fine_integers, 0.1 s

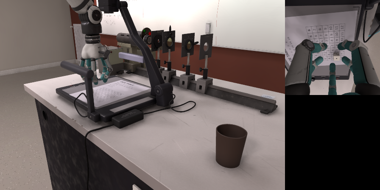R 492 -352 112, 0 -1 -100, 17 98 -1, 54, tips 0 -35 146, 33 -11 146, 21 29 147, -20 28 146, -34 -11 146. Camera -420 -603 379, 94 6 -35, 6 -100 -2
49176,-35169,11191,-2739,-31294,91,5438,0,-3529,14648,3325,-1097,14627,2068,2862,14654,-2046,2834,14633,-3384,-1084,14638

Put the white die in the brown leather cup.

50349,-33673,11057,-2545,-31334,42,5441,0,-3507,14646,3321,-1079,14624,2048,2823,14648,-2024,2835,14632,-3357,-1107,14652
